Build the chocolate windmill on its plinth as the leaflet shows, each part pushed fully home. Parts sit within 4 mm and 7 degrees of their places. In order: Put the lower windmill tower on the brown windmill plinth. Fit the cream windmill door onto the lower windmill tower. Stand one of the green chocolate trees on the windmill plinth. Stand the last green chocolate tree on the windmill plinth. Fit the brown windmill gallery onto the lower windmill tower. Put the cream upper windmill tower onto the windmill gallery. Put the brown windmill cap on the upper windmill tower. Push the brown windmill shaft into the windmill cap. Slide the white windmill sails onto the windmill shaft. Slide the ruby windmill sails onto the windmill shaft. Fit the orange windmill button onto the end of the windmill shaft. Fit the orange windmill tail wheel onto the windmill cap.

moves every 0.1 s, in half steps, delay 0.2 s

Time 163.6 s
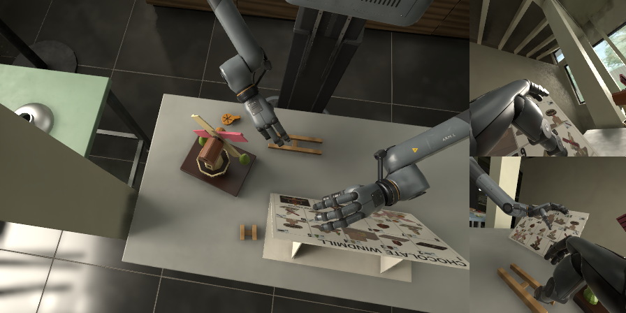C572 R528722344549586483519471406059t517509624i527584625m506584624r487540567e470641445 L549690282412546485537584540096t517513622i529394623m506393625r482393621e659643341

R417502538533538537500
R405492537520542535500
R400484534511542534500
R408486529506538531500
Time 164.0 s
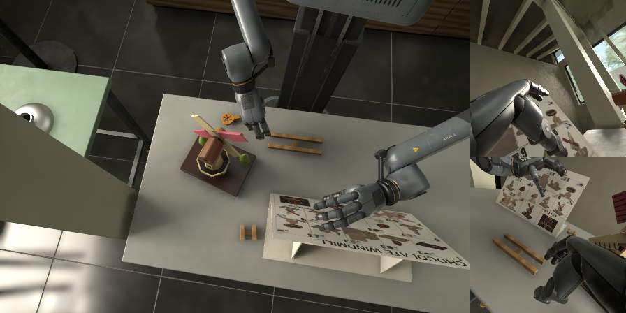C572 R512724353525597502498503400059t517509624i527584625m506584624r487540567e494639458 L549690282412546485537584540096t517513622i529394623m506393625r482393621e659643341

R418494524501532527500
R440504517500524522500
R461512512500518514500
R479516505
